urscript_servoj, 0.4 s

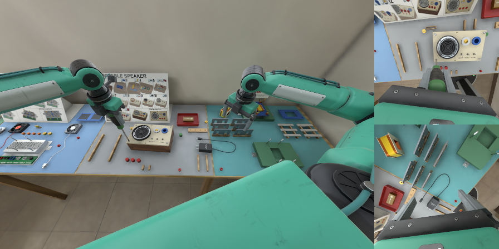R joints 76 79 -73 129 90 -94 -61, 424 -373 185, 0 0 -100, -94 -34 0, 110. L joints 103 35 -99 104 98 -85 32, 568 125 221, 3 -1 -100, -60 -80 -1, 29. Torso joints 624. Base. Head -20 49. Camera 127 -28 611, 62 -23 -75, -34 -94 0
servoj([1.3292, 1.3781, -1.2693, 2.2440, 1.5711, -1.6439, -1.0594]) # right
rq_move(0) # right
servoj([1.7902, 0.6131, -1.7257, 1.8215, 1.7077, -1.4750, 0.5499]) # left
rq_move(188) # left
set_torso([0.624])
set_base([0.000, 0.000, 0.0000])
set_head([-0.3506, 0.8493])

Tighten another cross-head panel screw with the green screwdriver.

servoj([1.7430, 0.6211, -1.6740, 1.8158, 1.7118, -1.4995, -0.4280]) # left
rq_move(255) # left
set_base([0.000, 0.000, 0.0002])
set_head([-0.3522, 0.8493])
